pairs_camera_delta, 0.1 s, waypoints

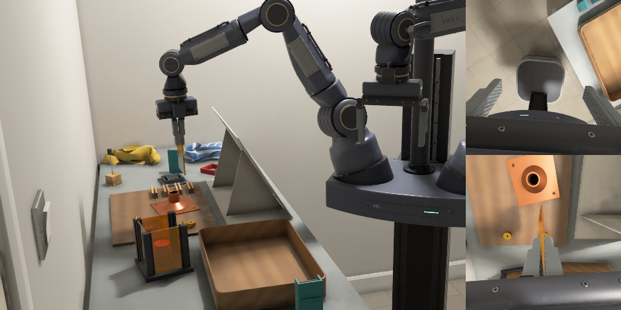R -153 -42 1698, 6 95 30, 96 -14 26, 3. L 326 -35 1220, 6 95 30, -91 -7 42, 110. Base. Camera 700, -6 -95 -30

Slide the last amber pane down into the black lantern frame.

R: position x=+2 y=+37 z=-118 rotation rx=+0.1 ry=-1.4 rz=-0.5 grip=-3 | L: position x=+0 y=+0 z=+0 rotation rx=+0.0 ry=+0.0 rz=+0.1 | base forward=+1 left=+0 turn_left=+0.0
